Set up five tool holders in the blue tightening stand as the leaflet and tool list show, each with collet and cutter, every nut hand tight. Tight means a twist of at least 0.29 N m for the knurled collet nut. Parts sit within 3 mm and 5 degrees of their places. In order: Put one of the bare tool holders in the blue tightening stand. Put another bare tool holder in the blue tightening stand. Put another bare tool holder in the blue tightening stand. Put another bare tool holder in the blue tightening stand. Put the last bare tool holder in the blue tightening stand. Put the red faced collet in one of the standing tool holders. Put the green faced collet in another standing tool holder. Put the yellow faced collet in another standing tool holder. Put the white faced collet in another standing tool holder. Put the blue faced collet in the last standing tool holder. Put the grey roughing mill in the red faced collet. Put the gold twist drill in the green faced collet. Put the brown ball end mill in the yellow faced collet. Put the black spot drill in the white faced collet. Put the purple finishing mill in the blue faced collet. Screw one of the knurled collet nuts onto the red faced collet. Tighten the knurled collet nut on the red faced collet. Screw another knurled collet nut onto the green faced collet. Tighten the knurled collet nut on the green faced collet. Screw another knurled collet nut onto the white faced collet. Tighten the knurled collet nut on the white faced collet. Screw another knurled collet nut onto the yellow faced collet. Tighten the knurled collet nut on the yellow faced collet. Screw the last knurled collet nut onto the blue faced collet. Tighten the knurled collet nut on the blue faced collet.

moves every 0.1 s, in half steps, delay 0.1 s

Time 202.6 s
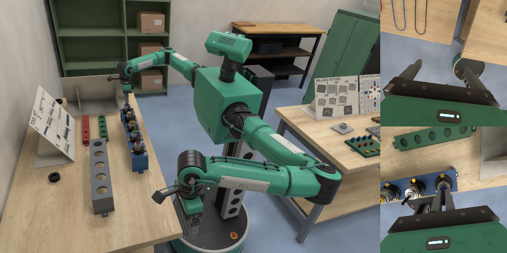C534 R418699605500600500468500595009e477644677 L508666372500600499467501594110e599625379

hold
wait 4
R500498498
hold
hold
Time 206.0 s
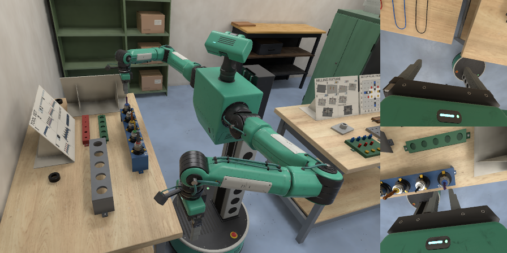C534 R417680603500600500467500594026e475641676 L510666372500600499465501594110e601625380

B502469548
B502462559
B503457568
B503454573
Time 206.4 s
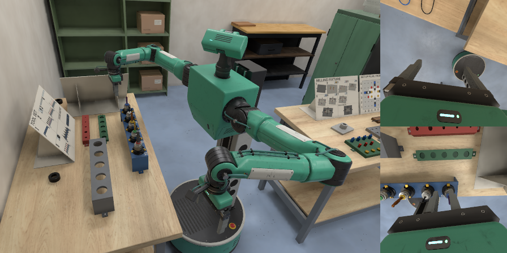C534 R403681593500600500453500588026e452641674 L530666379501600499452501588110e617625397

B504453574
B503455572
B503458567
B502463558
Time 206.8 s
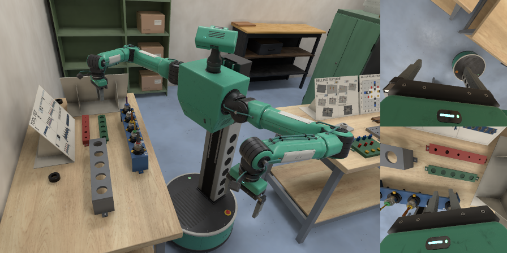C534 R386681574500600500435500576026e416641664 L556666393501600499434501575110e637625429

B502470547
B501479534
B500488520
hold
